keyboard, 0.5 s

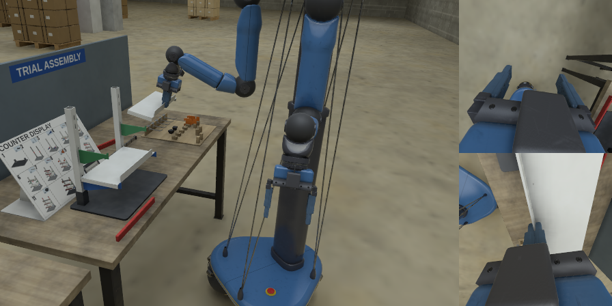R -262 506 1567, -21 98 6, -95 -22 20, 3. L 170 529 773, -9 94 -34, -98 -3 18, 94. Base. Camera 1537, 2 42 91, 100 -4 0

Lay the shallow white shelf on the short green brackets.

R> a22 r16 s106 i3 e3 j6 x2
